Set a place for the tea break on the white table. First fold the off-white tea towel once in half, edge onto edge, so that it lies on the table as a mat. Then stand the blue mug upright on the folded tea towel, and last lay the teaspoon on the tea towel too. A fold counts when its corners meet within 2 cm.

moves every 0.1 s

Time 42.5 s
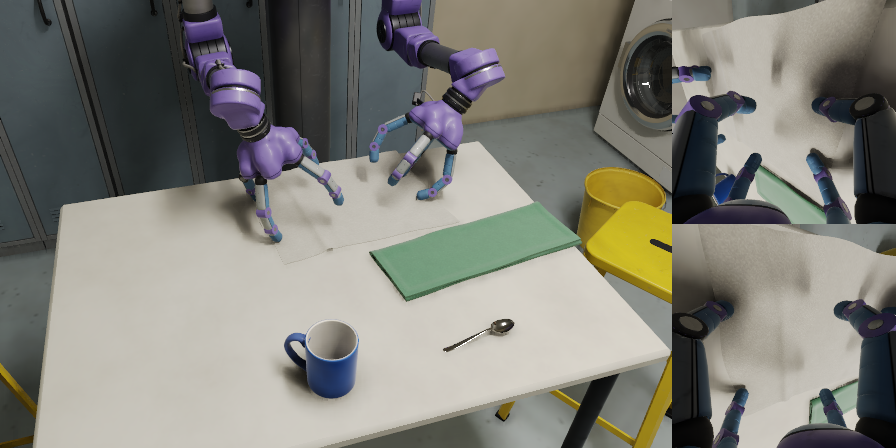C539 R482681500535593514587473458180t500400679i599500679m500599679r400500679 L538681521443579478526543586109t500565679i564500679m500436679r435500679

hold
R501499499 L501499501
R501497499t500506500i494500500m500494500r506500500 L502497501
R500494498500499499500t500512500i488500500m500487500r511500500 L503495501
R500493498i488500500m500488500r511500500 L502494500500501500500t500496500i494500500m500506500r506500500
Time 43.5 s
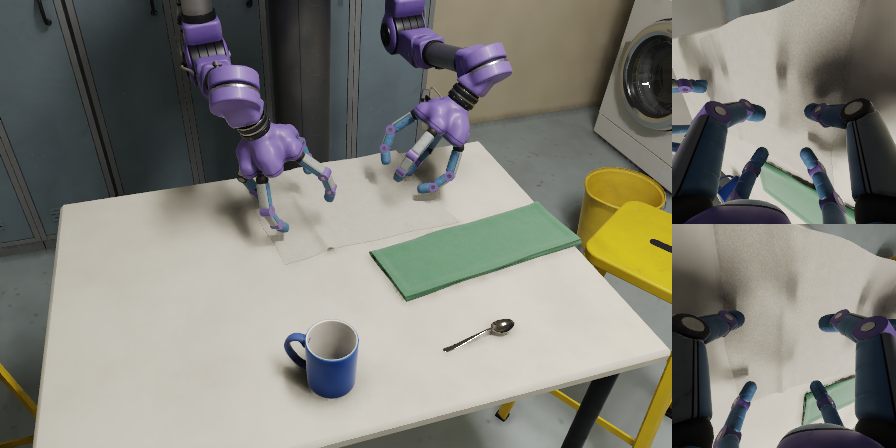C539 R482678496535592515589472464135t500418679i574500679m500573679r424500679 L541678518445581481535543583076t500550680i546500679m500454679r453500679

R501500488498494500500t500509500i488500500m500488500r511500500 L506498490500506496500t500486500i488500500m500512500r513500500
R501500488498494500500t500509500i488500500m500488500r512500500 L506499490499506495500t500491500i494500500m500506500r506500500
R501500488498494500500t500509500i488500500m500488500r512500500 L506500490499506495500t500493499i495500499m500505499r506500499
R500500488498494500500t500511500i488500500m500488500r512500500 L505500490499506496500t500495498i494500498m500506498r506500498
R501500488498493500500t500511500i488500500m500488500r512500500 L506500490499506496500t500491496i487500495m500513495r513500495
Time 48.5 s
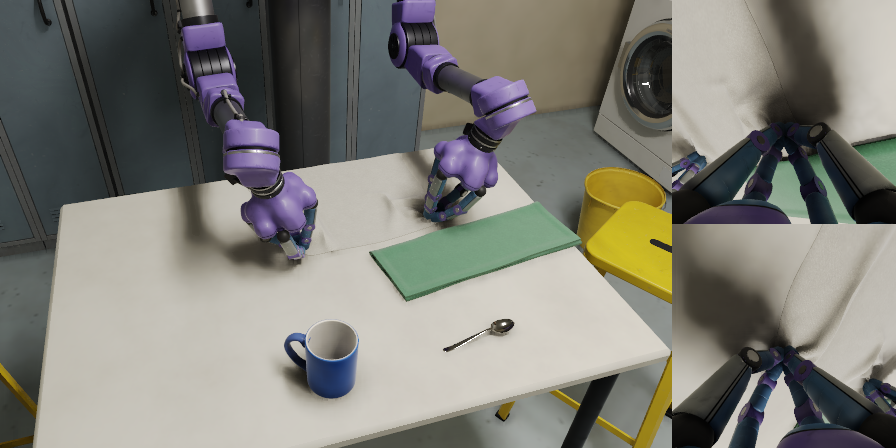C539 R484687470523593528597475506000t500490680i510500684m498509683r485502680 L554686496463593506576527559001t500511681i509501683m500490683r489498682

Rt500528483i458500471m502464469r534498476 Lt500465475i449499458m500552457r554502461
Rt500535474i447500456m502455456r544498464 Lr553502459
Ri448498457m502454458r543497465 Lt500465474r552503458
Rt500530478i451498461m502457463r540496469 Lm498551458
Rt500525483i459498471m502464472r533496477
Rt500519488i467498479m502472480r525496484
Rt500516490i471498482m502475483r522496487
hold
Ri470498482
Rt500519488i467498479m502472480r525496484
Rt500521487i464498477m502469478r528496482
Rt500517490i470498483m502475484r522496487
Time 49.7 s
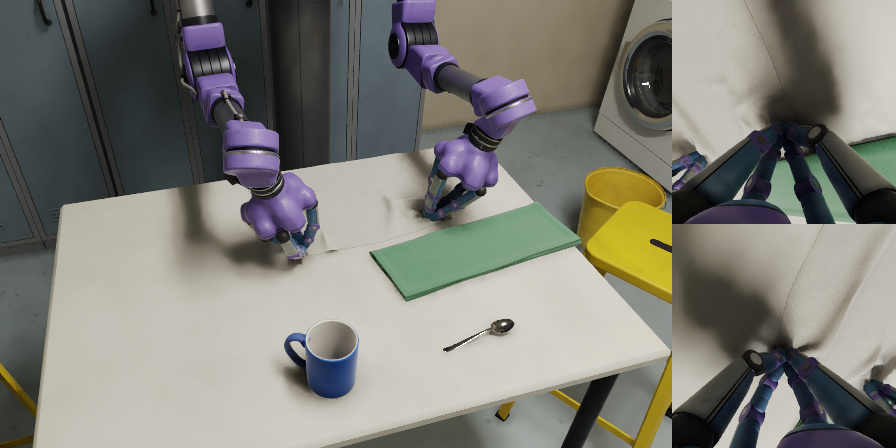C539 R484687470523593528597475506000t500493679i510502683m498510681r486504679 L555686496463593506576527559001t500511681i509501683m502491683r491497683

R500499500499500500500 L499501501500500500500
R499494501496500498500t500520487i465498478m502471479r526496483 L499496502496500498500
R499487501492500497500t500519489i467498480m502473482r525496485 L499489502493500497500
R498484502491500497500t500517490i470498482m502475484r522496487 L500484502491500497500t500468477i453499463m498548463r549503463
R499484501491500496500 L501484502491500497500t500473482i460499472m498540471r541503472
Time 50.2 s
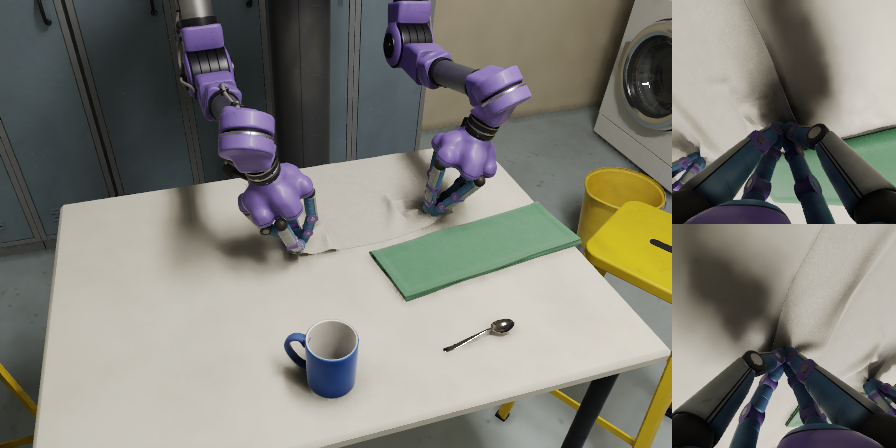C539 R484683471525595520596473508000t500493680i510502684m498509681r486504679 L554683496466594499577529557001t500511681i509501683m502491683r491497683

R498485501492500496500t500519488i467498480m502473482r525496485 L500485502491500497500t500479487i469499480m498532480r532503480
R499487501493500497500t500517489i470498482m502475483r523496486 L500486502492500497500t500481489i472499483m498529483r530503483
R500492500496500499500 Lm498529482
R500498501498500500500 L500498500
R500500500 Lr530503482
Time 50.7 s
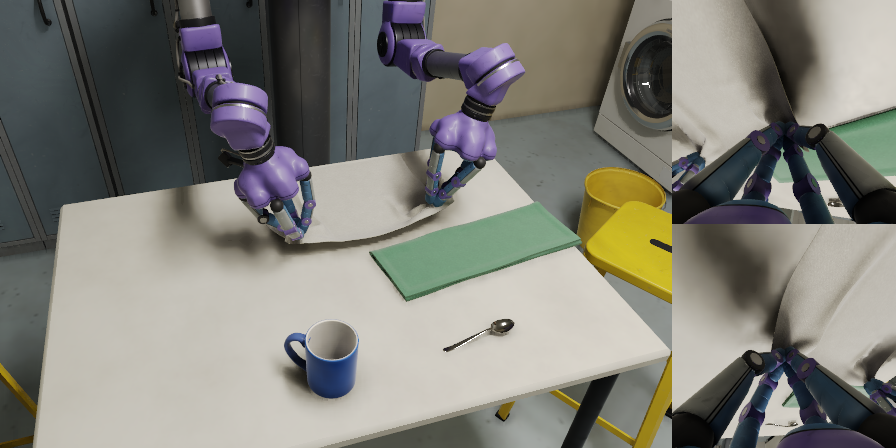C539 R483677471529595509595470511000t500493680i510502684m498509680r486504679 L555677497470594488578532553002t500512681i509501683m502490683r490497684

Lt500480488
hold
hold
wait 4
R499490501495500498500 L500490502494500499500
R498479503489500495500 L500479504488499498500
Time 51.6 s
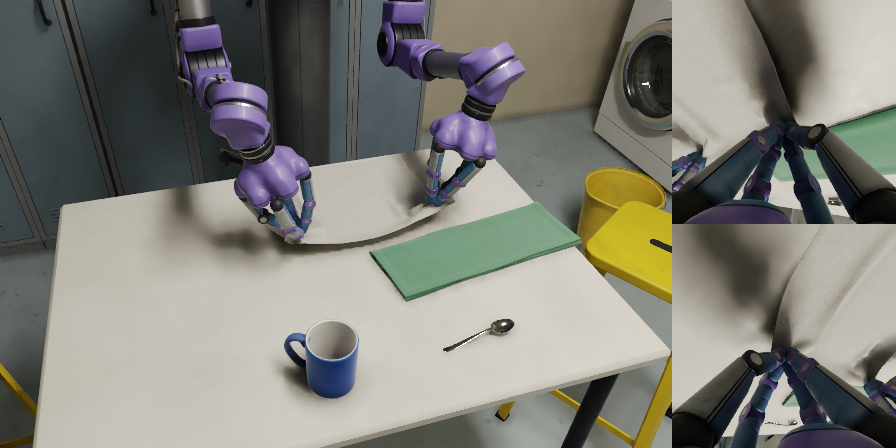C539 R483676470530595506594469512000t500493680i510502684m498509680r486504679 L555676497470594485578533552002t500511681i509501683m502490683r490497684

R497473505486500494500 L500473506485499498500
R497473504486500495500t500519488i467498480m502473482r525496485 L500473504485499499500t500479487i469499480m498532480r533503480
R498473504486500495500t500522486i463498476m502469478r529496481 L500473504485499499500t500476485i464499476m498536476r537503476
R498473504486500494500t500525484i458498472m502465474r533497478 L500473505485500498500t500479487i469499480m498532480r533503480
R497475504487500495500t500527481i454498467m501462470r536497474 L500476505486500498500
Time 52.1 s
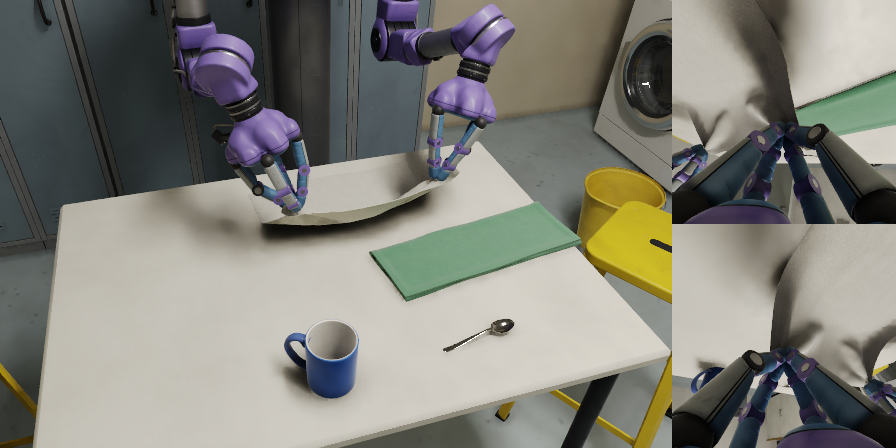C539 R482661472539590482591465521000t500493680i510502684m499509680r486504679 L555661498473587460579544543001t500511681i509501683m502490683r490497684

R498479503489500496500t500524483i458498471m501465474r532496477 L500480504489499499500t500476485i465499477m498536476r537503476
R499488502493500497500t500521486i463498476m501469478r528496481 L500488502493499500500t500479487i469499480m498532480r533503480
Rt500520487i464498478m501471480r527496483 L500495500t500480488i470499482m498530481r531503481
R500500499t500518489i469498481m501475483r523497486 Li471499482m498529482r530503482
Rt500517490i470498482m501476484r522497487
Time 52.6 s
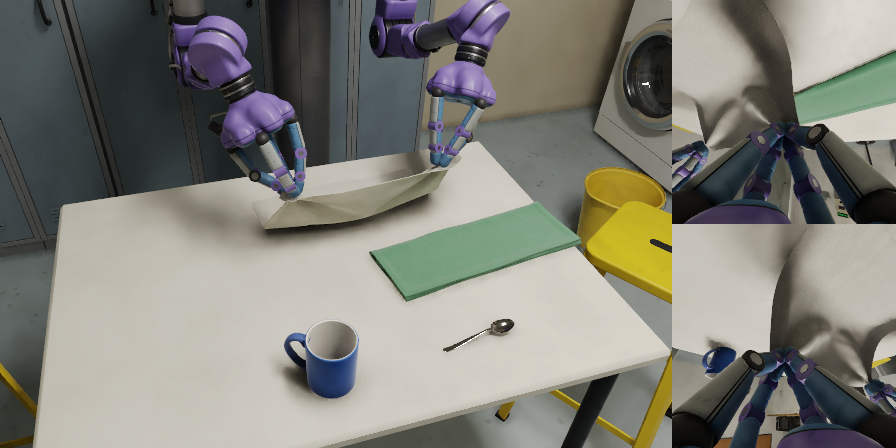C539 R482656472543586473590463525000t500493680i510502684m499509680r486503679 L555655499474583450579548539001t500511681i509501683m502490683r490497684

R500500500
hold
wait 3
R500498500499500500500 L500499500499501499500
R500491500495500498500 L500491500495501498500
R500482500490500496500 L500482500490502496500
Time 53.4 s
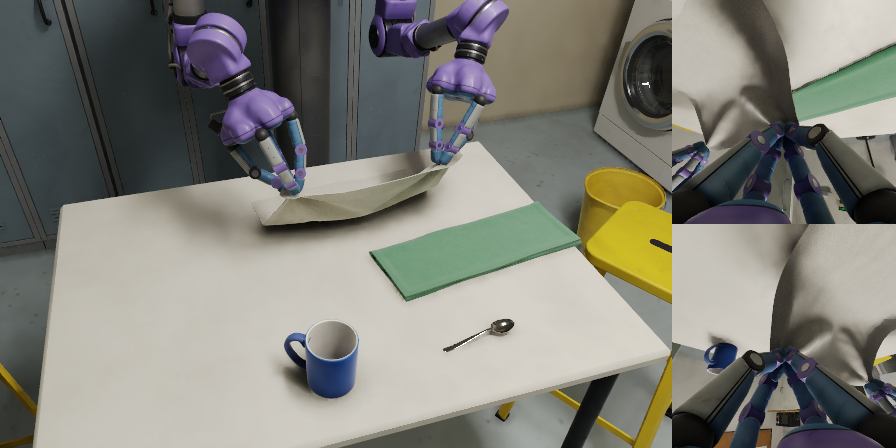C539 R482653472544584469589463527000t500493680i510502684m499509680r486503679 L555653499475581447580548535002t500511681i509501683m502490683r490497684

R500477500487499495500 L501476500487503495500
R501475499486499494500t500519488i467498480m501474482r524497485 L501475499485503494500
R501474498486499494500 L501475498485502494500t500477486i467499478m498534478r535503478
R500474498486500494500t500522486i463498476m501469478r529497481 L501475498485502494500t500474484i462499474m498539474r539503474
R501474496486500494500t500525483i458498471m501466474r532497477 L502475496485503495500t500475484i464499475m498537475r538503475
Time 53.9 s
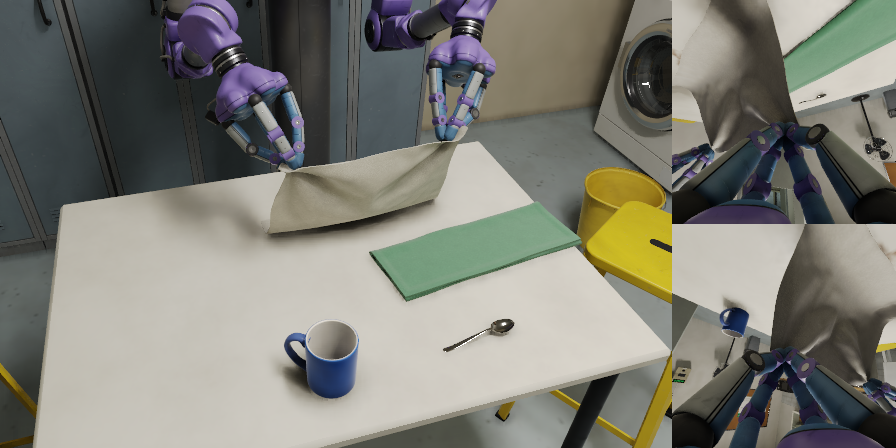C539 R482639471552569450585462537000t500493680i510502684m499509680r486503679 L556639497480567428587546519001t500511681i509501683m502490683r490497684

R502475496486500494500t500528481i454498467m501462470r536497474 L503474495485503495500i463499475m498538474r539503474
R502475494486500494500t500527481i455498468m501463471r535497475 L503475494485502495500t500478486i467499479m498534478r535503478
R502475493486500495500i454498467m501462470r536497474 L503475494485502495500t500475484i463499475m498538474r539503474
R503475493486500495500t500530478i450498462m501459466r539497470 L503475493486501496500t500472481i458499470m498543469r544503469
R503476493487500495500t500533475i447498457m501456461r542497466 L503476493487500496500t500469478i454499465m498547464r548503464
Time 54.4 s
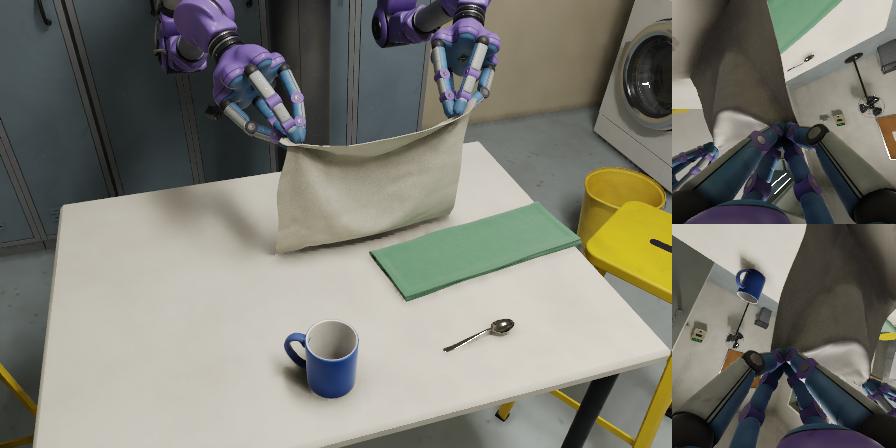C539 R484626467557552437582465546000t500493680i510502684m499508680r486503679 L558626494481550416590542505001t500511681i509501683m502490683r490497683

R502479494489500495500 L502479493488500496500t500467476i451499461m498550460r551503460
R502483494491501496500 L502483494490500496500t500466474i449499458m498552457r553503457
R502490497494501497500 L502490497494500498500t500468477i452499462m498549461r550503461
Rt500528481i454498466m501462470r536497474 Lt500471480i456499467m498545466r546503466
Rt500522486i462498475m501469478r529497481 Lt500476485i464499476m498537475r538503475
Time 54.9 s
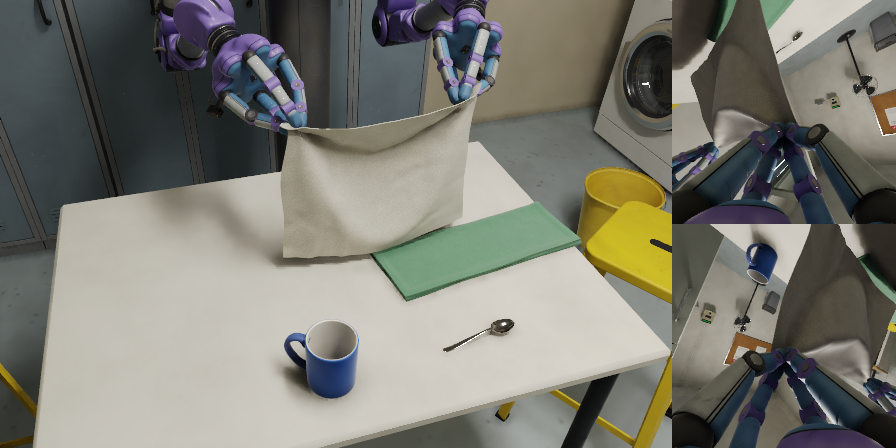C539 R485619465560540430580467550000t500493680i509502683m499508680r487503678 L558619491483539410592538499000t500510680i509501683m502490683r490497683

Rt500517490i470498483m501477485r522497488 L500500500t500482489i472499483m498529482r530503482
Ri470499482r522497487
hold
hold
hold
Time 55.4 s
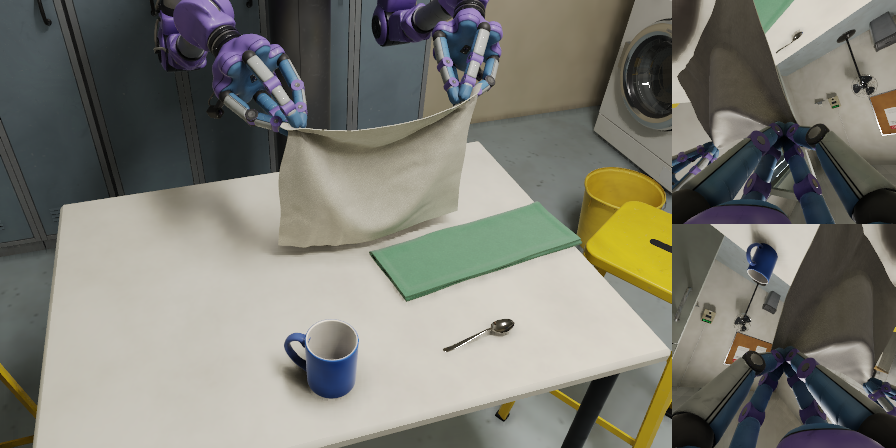C539 R485619465560540430580467550000t500493680i510501684m499508680r486503679 L558619491483539409592538499001t500511681i509501683m502490683r490497684

hold
hold
hold
hold
hold
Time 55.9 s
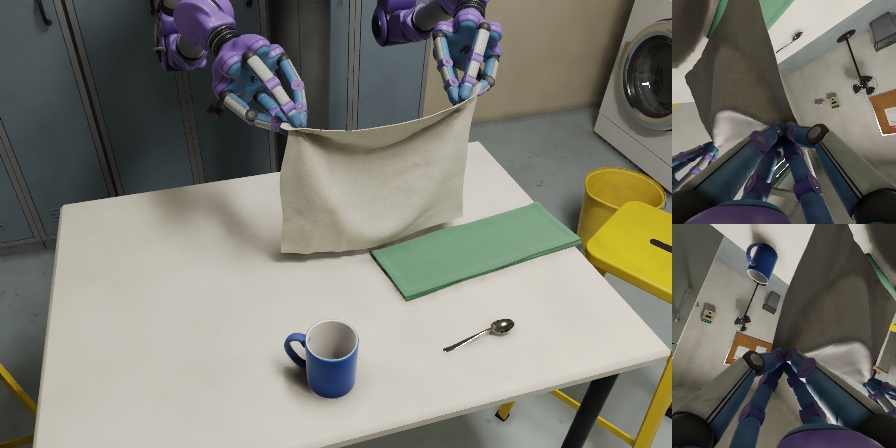C539 R485619465560540430580467550000t500493680i510501684m499508680r486503679 L558619491483539409592538499001t500511681i509501683m502490683r490497684

hold
hold
hold
hold
hold
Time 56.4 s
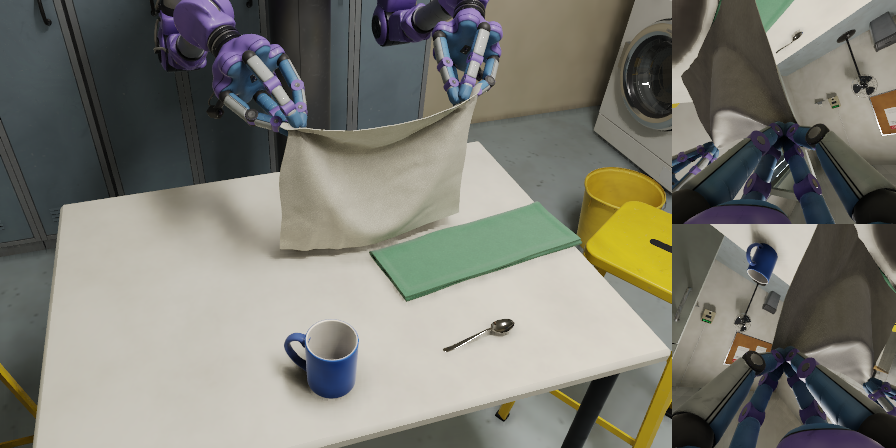C539 R485619465560540430580467550000t500493680i510501684m499508680r486503679 L558619491483539409592538499001t500511681i509501683m502490683r490497684

hold
hold
hold
hold
hold
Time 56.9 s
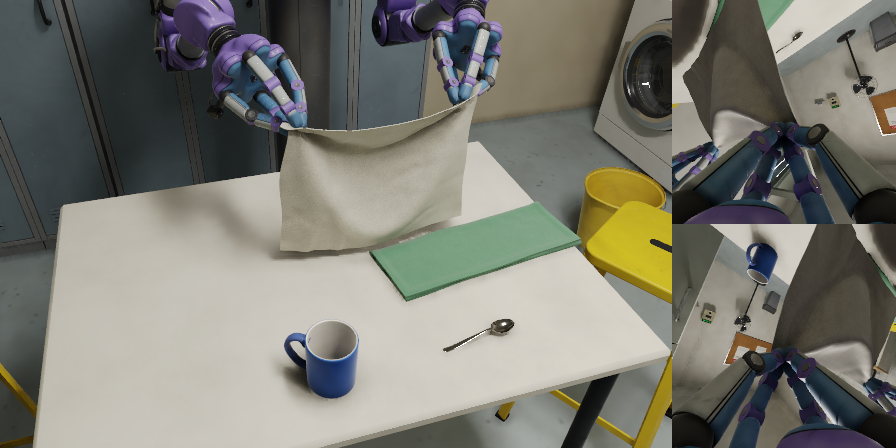C539 R485619465560540430580467550000t500493680i510501684m499508680r486503679 L558619491483539409592538499001t500511681i509501683m502490683r490497684

hold
hold
hold
hold
hold
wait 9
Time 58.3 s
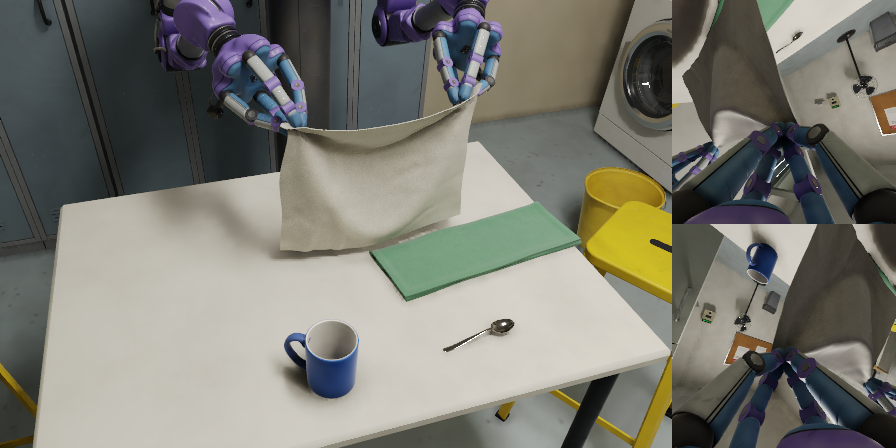C539 R485619465560540430580467550000t500493680i510501684m499508680r486503679 L558619491483539409592538499001t500511681i509501683m502490683r490497684

hold
hold
hold
hold
hold
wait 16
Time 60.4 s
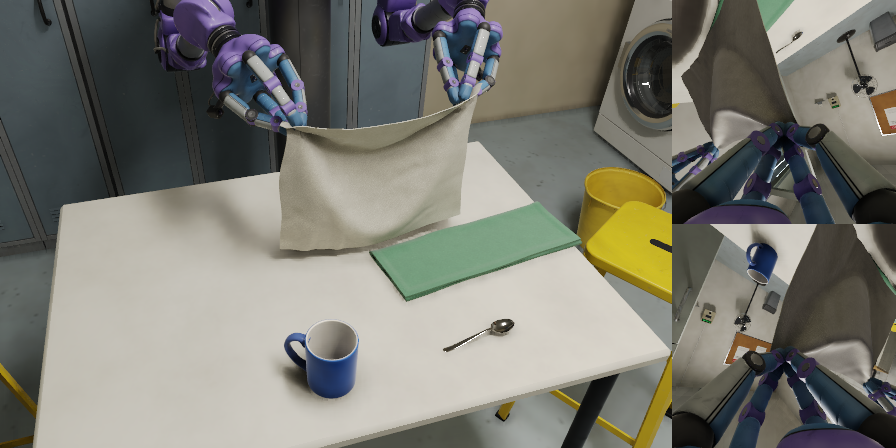C539 R485619465560540430580467550000t500493680i510501684m499508680r486503679 L558619491483539409592538499001t500511681i509501683m502490683r490497684

hold
hold
hold
hold
hold
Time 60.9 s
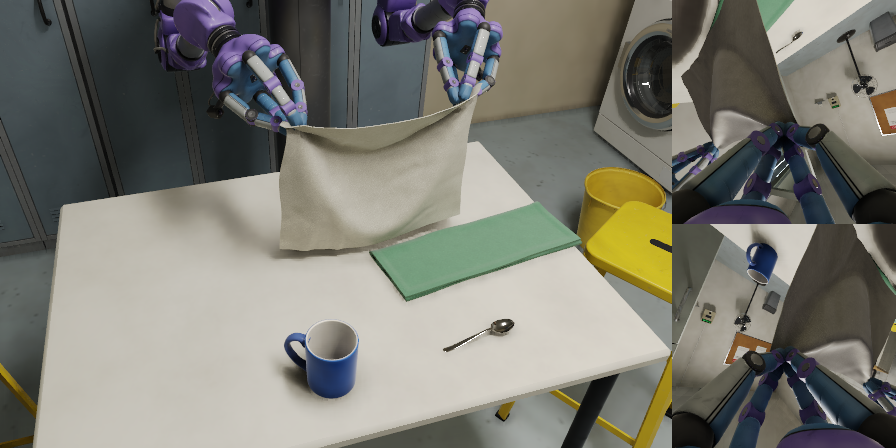C539 R485619465560540430580467550000t500493680i510501684m499508680r486503679 L558619491483539409592538499001t500511681i509501683m502490683r490497684

hold
hold
hold
hold
hold
hold
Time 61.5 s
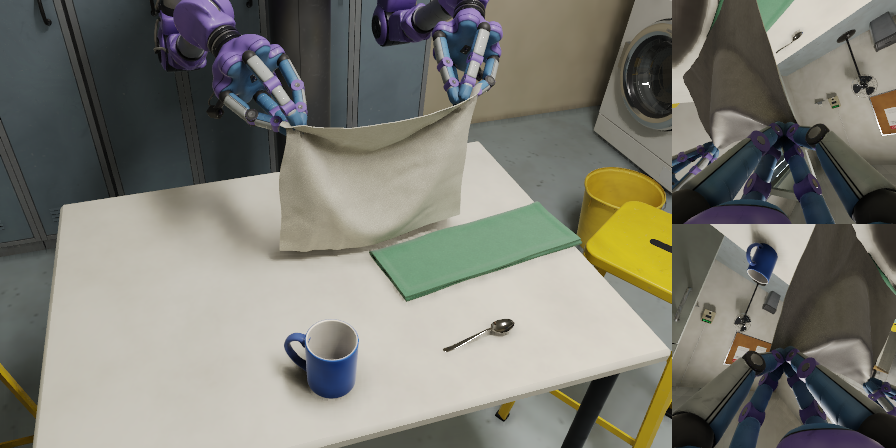C539 R485619465560540430580467550000t500493680i510502684m499508680r486503679 L558619491483539409592538499001t500511681i509501683m502490683r490497684

hold
hold
hold
hold
hold
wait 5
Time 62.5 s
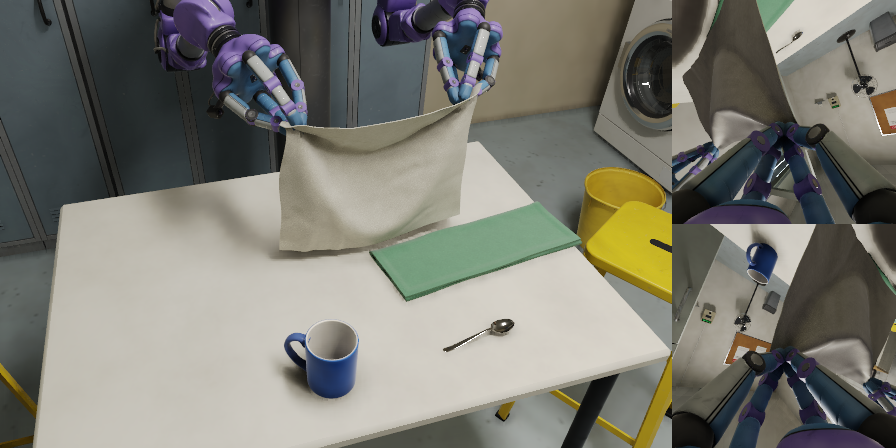C539 R485619465560540430580467550000t500493680i510502684m499508680r486503679 L558619491483539409592538499001t500511681i509501683m502490683r490497684

R496507509 L496507509
R493515518 L493515518
R491519523500499500500t500519488i467498480m501474483r525497485 L491519523t500479487i469499480m498532480r533503480
R492520521t500517489i469498482m501476484r522497486 L492520521t500481488i471499482m498530482r530503482
R492521520501500500500 L492521520501501501500
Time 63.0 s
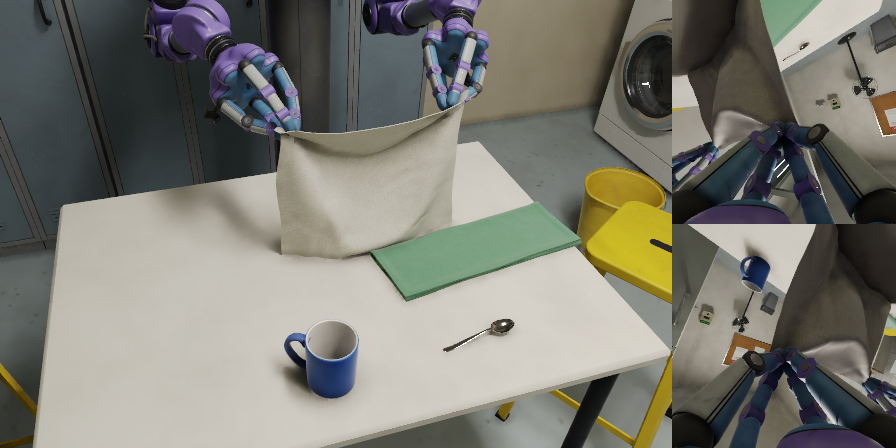C539 R481627474560540431580467550000t500493680i510501684m499508680r486503679 L555627500483539410592539499001t500511681i509501683m502490683r490497684

R492521521501500500500m501477485 L493521521t500481489
R493522520501499501500 L493522521
R492522520501499501500 L491522520501500500500
R492521520502499500500 L492522520502500501500
R492521520 L493521520502501501500
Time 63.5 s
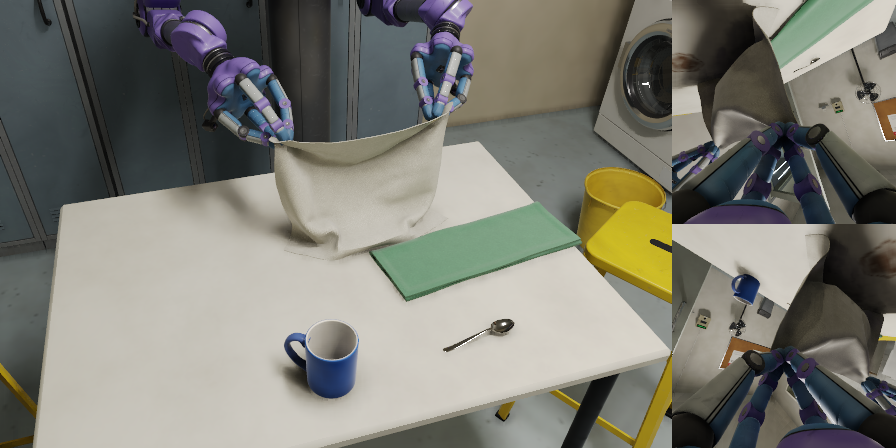C539 R477638485561542433579466550000t500493680i510501684m499508680r486503679 L551638511482541411592540500001t500511681i509501683m502490683r490497684

R492522520502500501500 L492521521502501501500
R493521521502500501500 L493521521502500501500
R492520521503500501500 L492521520503500501500
R491521521504500501500 L492520520504500501500
R493520521504500502500 L493520521504500502500
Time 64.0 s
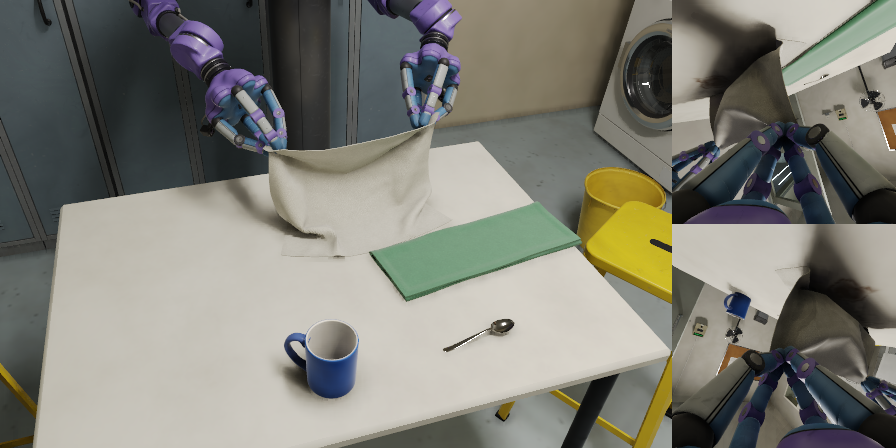C539 R474648495560546435580465549000t500493680i510501684m499508680r486503679 L548648521481545413591541501001t500511681i509501683m502490683r490497684

R493520520504500502500 L492520521504500502500
R492520520505500502500 L492520521504501501500
R492520520505500502500 L492520520505501501500
R493518519504499501500 L493518518504500502500
R494516516503500501500 L494516516503500502500
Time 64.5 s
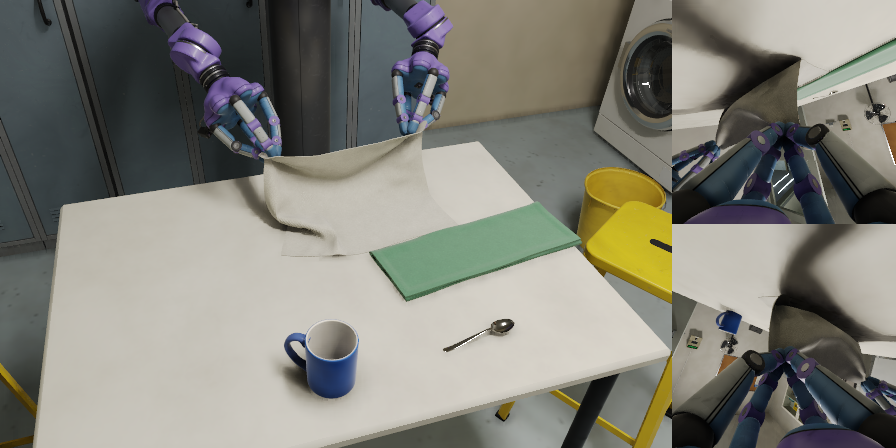C539 R469660506559553439581464546000t500493680i510501684m499508680r486504679 L543659533479551416590544504001t500511681i509501683m502490683r490497684

R496510509502500501500 L496510510
L499503503501500500500
R500500500
hold
hold
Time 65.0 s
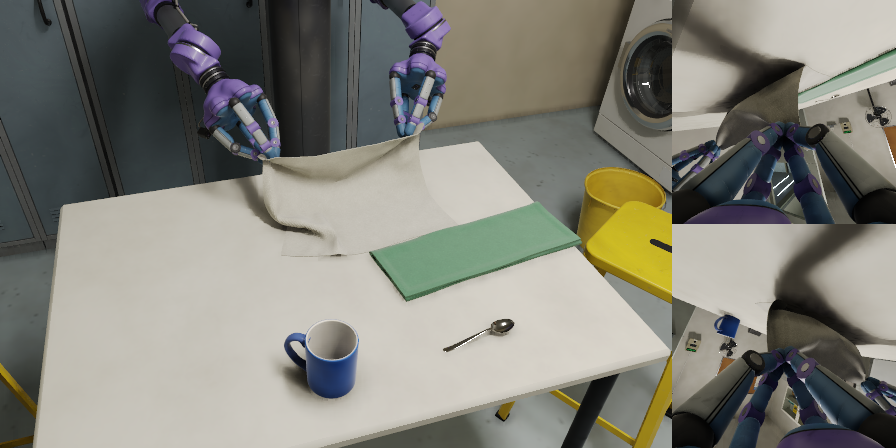C539 R469661508558554439581464545000t500493680i510501684m499508680r486504679 L543661535479552417590544505001t500511681i509501683m502490683r490497684

L500500500
hold
hold
hold
hold
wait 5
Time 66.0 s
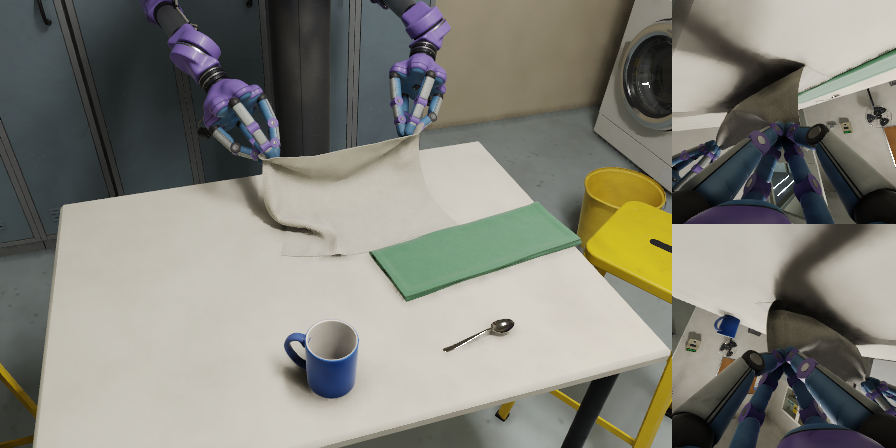C539 R469661508558554439581464545000t500493680i510501684m499508680r486504679 L543661535479552417590544504001t500511681i509501683m502490683r490497684

hold
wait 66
R497504507502499500500 L498505508502501501500
R494509515505498501500 L495510516504501502500
R492512519507497501500 L493512520506502503500
R492512519507497501500 L493511519506502503500
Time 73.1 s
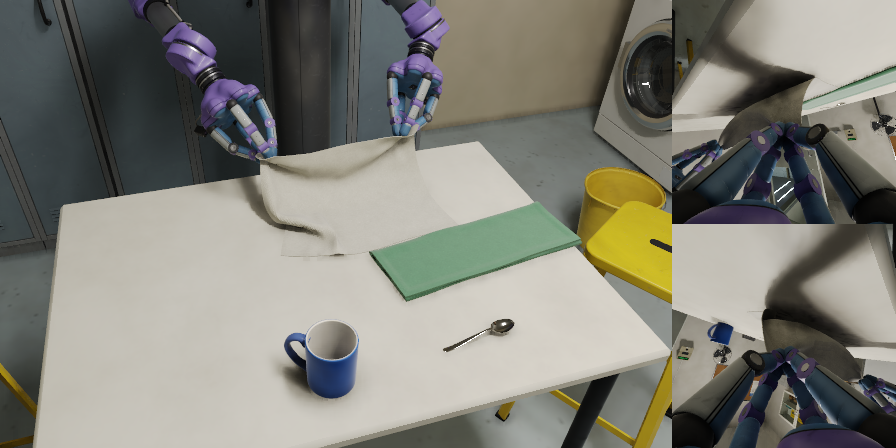C539 R466665514559559445580461545000t500493680i510501684m499508680r486504679 L541665541475556421588547506001t500511681i509501683m502490683r490497684

R492512519507497501500 L493511519506502503500
R492511520507498501500 L493511520506501503500
R492511519507498502500 L493512520507501504500
R492511519507498502500 L493511519507501504500
R492511518507499502500 L493511518506501503500
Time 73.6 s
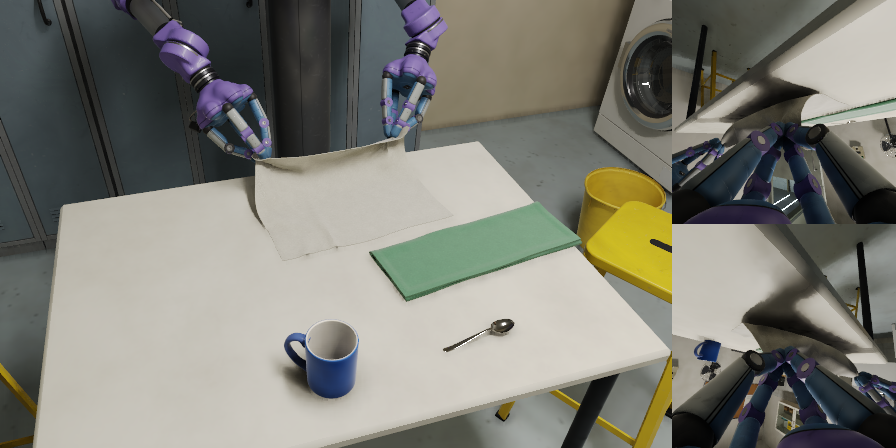C539 R462671524560567456580457543000t500493680i510501684m499508680r486504679 L537671552470563428586551510001t500511681i509501683m502490683r490497684

R493510516506499501500 L494509516505501502500
R497505510504499501500 L497506510504501501500
R499502503
hold
L500500500
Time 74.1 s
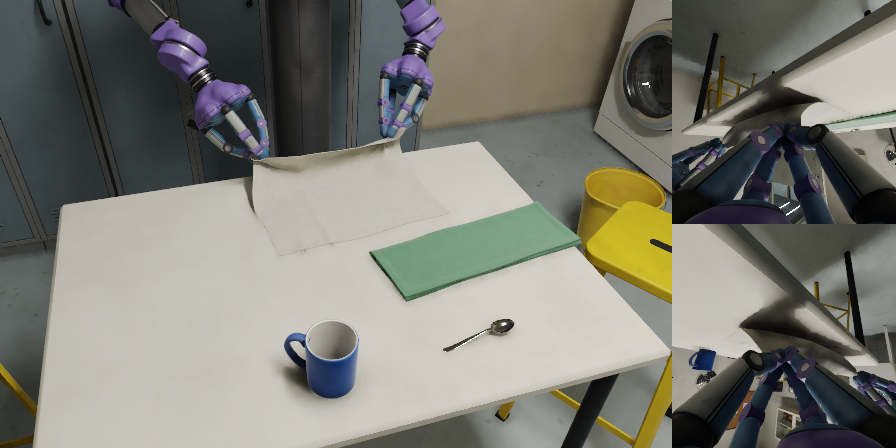C539 R461673528559569459580456541000t500493680i510501684m499508680r486504679 L536673555469566431585552511001t500511681i509501683m502490683r490497684

hold
hold
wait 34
R503494493497501499500 L503494492498499499500
R506488485495501499500 L505488485496499498500
R508485480494502499500 L507485480495499498500
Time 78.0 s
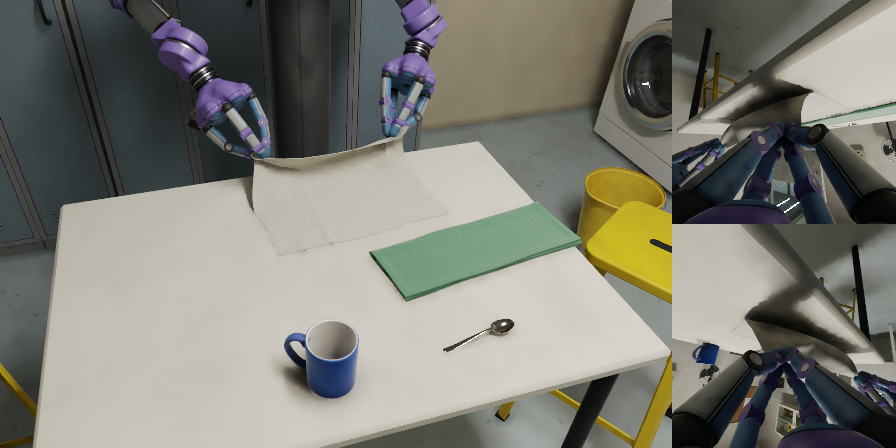C539 R463670524560567456580457543000t500493680i510501684m499508680r486504679 L537670551471564429586550510001t500511681i509501683m502490683r490497684

R508485479494502499500 L508485479495499498500
R509485478495502500500 L508485478495499498500
R509486477497501500500 L507486478497498498500
R510488475499501501500 L508488478500497499500
R510491474501501502500 L508491477502497500500
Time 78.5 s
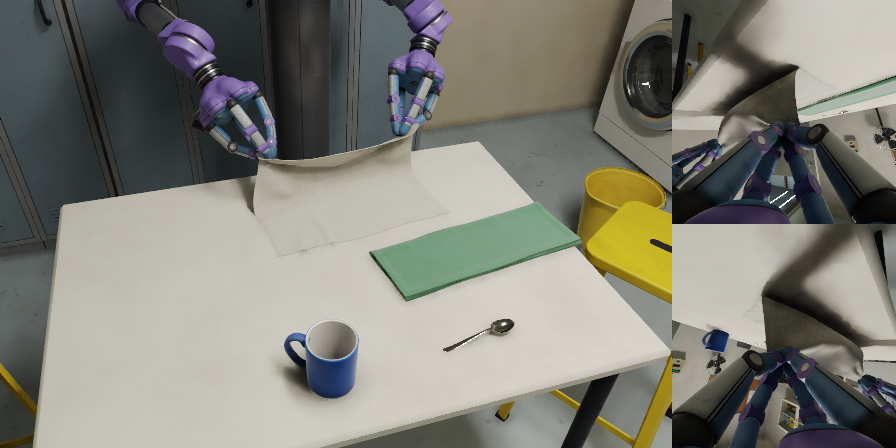C539 R467663511558565450581460543000t500493680i510501684m499508680r486504679 L541663539475561425587549511001t500511681i509501683m502490683r490497684

R511497473506502504500t500518489i466499480m501475483r525496485 L509497476506498501500
R510504474510501505500t500517490i469499482m501477485r523496487 L508504475510498503500
R511508474512501506500t500518489i467499480m501475483r525496485 L509508475513498504500t500479487i469499480m498532480r533503480
R510511475512501507500t500521486i462499476m501471479r529496481 L509510476514498504500t500476485i465499476m498537476r537503476
R510511476512501507500t500524483i457499471m501467475r533496477 L509512476514498503500t500474483i460499472m498541472r542503472
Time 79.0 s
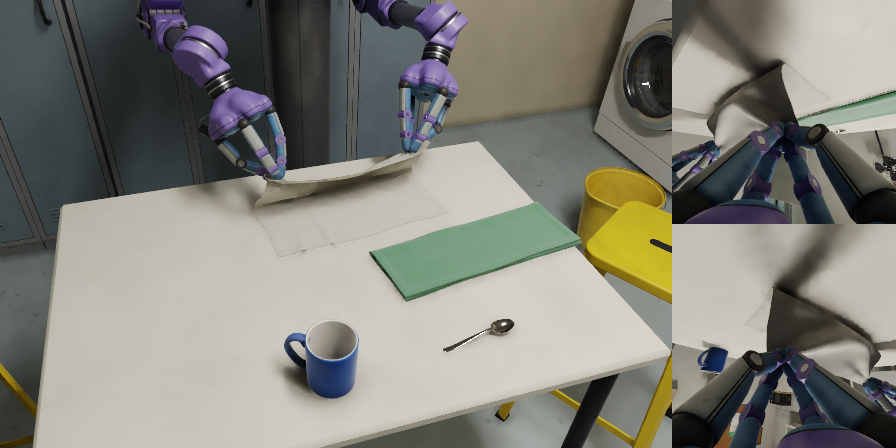C539 R472667498550578461586461534000t500493680i510501684m499508679r486504679 L545667527474573437583550523001t500511681i509501683m502490683r490497684

R509513476512501506500t500527481i453499467m501463471r537496473 L508513476513498503500t500471480i456499468m498545467r546503467
R509514477512500506500t500530479i450498462m501460467r540496469 L508514477513498502500t500468477i453499463m498548462r550503462
R510514478511500505500t500532476i446498457m501457462r543496465 L509514478512499502500t500466475i449499458m498552457r553503457
R508512479509500505500 L507513479510499502500t500469477i453499462m498548462r549503462
R507510483508501504500t500530478i449499461m501459466r540496468 L506511483509499501500t500466475i449499458m498551457r553503457
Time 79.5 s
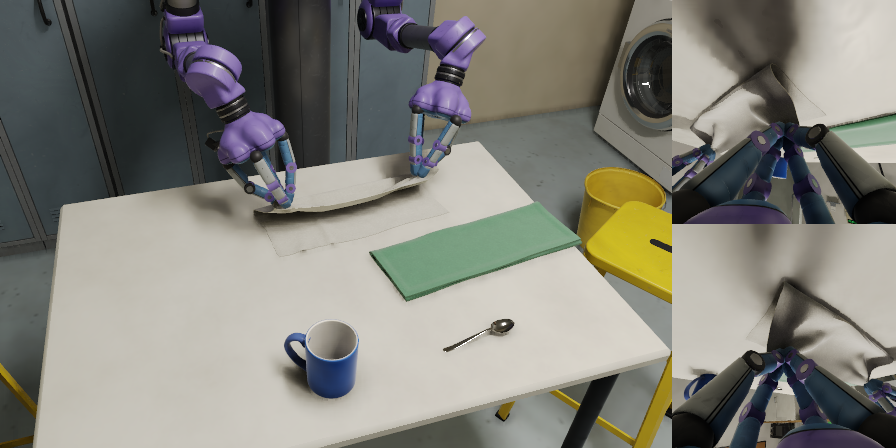C539 R477674487543588477589463526000t500494679i510501684m499507679r486504679 L549674516472584453581547536000t500510680i509501683m502490683r491497683

R504506490t500531477i448499459m501458464r541496467 L503506490t500468477i452499462m498549461r550503461
R501503497502500501500t500526482i455499468m501464472r535496474 L501501497502500500500t500467476i451499460m498550460r551503460
Rt500520487i463498477m501472480r528496482 Lt500472481i458499469m498543468r544503468
Rt500516490i470498482m501477485r522496486 Lt500478486i466499477m498535477r536503477
Lt500482489i472499482m498529482r530503482
R500500500 L500500500
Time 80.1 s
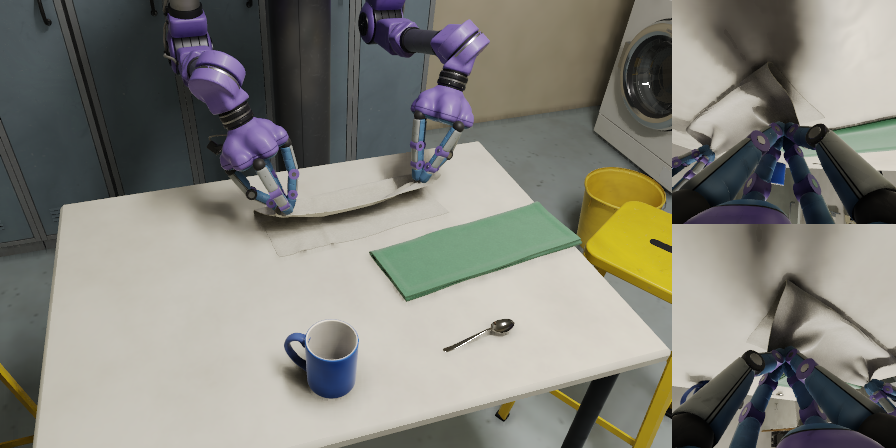C539 R477675486541589480590464525000t500493680i510501684m499508679r486504679 L550675514472585455580546538001t500511681i510501683m502490683r490497684

hold
Li471499483
hold
hold
hold
Li471499482
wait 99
R502505492502500501500 L502505493503499500500
R505510485504500502500 L504510486505499501500
R506512480506499502500 L505512481506499501500
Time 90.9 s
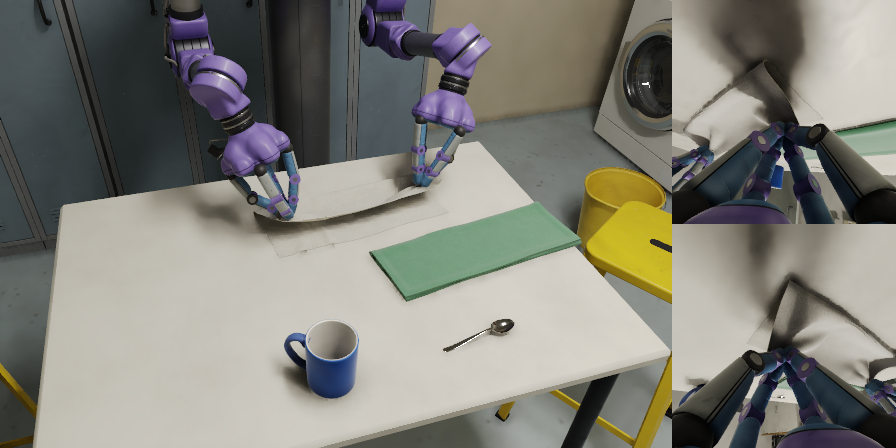C539 R478677483540590482590464524000t500493680i510501684m499507679r485503679 L550677511472586458580545540001t500511681i509501683m502490683r490497684

R506511482506499503500 L506512483506498501500
R505511483505500503500t500520488i464499478m501473482r527497483 L504512484506498500500t500480488i469499480m498532480r533503480
R505511486504500502500t500517490i469499482m501477485r523497486 L504511486505499500500t500481489i471499482m498530482r530503482
R503510489503500501500 L502509490504499500500t500480488i469499480m498532480r533503480
R502509492502500501500 L502508493503499500500i470499481m498531481r531504481
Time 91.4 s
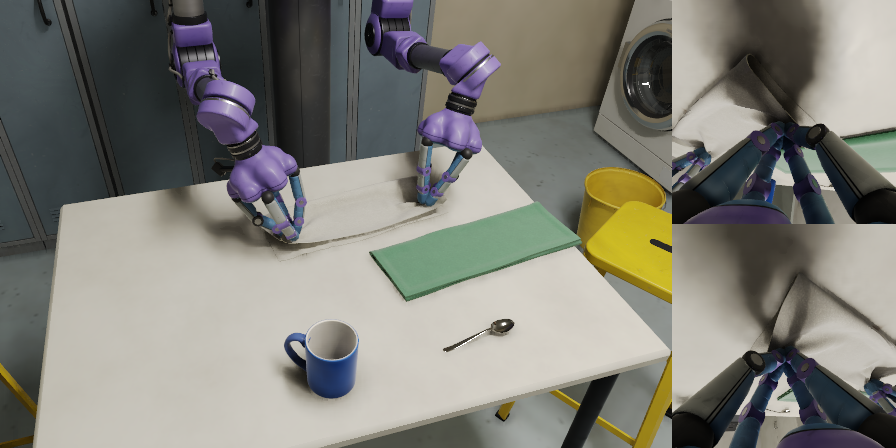C539 R480683475537592490591465522000t500493680i511501684m499507679r485504680 L552683504472590466579542545001t500511681i509501683m502490683r490496684

R501505496 L502505496t500481489i471499482m498530482r530504482
L501502498
hold
hold
hold
R501500500
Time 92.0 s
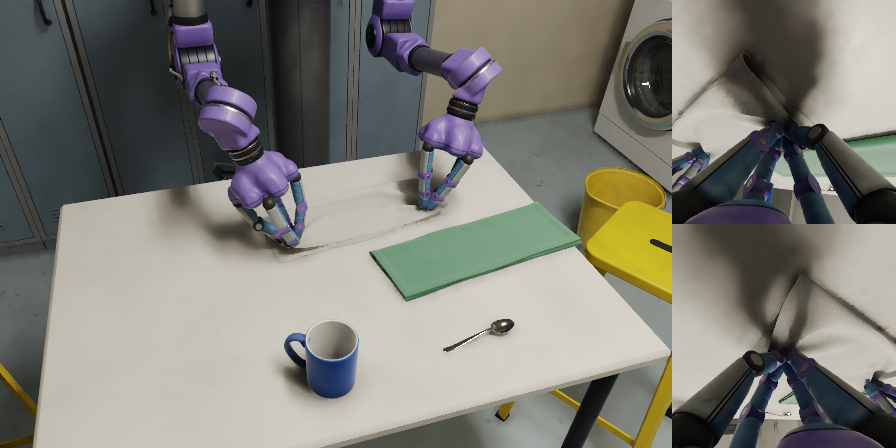C539 R481685474537593491592466521000t500493680i511501684m499507679r485504680 L553685503472590467578541547001t500511681i509501683m502490683r490496684

hold
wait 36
R499500499t500514491i472499484m501481487r520496488 L500500501t500484490i475499484m498526484r527504484
R499500498t500502496i491499494m501494493r509496493 Lt500495494i491499492m498510492r509504493
Rt500491498i506499496m501510499r497497498 L500501502t500511500i510499498m498494495r493504496
R500500499t500485500i510499495m501515500r492497499 Lt500513499i516499499m498483499r487503496
